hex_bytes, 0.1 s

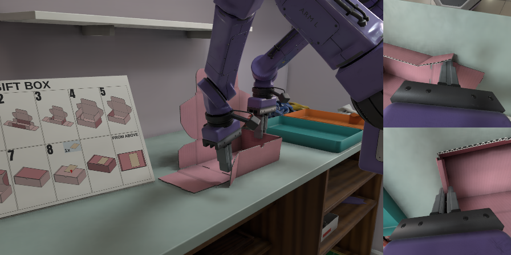R 229 295 1151, 0 100 0, -69 0 -73, 8. L 95 314 890, 16 97 17, -67 24 -70, 0. Base. Camera 1166, 1 23 97, 100 -2 0

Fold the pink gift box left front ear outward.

800800800800800800FFF7D37F6802800800800FEF800800800
